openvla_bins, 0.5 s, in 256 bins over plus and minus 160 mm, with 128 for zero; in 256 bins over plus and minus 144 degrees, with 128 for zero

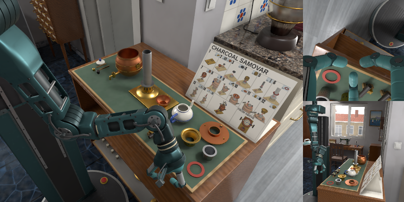R 55 258 744, -1 74 67, -63 -53 58, 28, tips 0 -22 137, 19 11 137, -19 11 137. Base. Camera 778, 0 -74 -67

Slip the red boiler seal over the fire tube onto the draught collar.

186 116 191 128 117 118 47 128 128 128 128 128 128 128 128 128 128 128 128
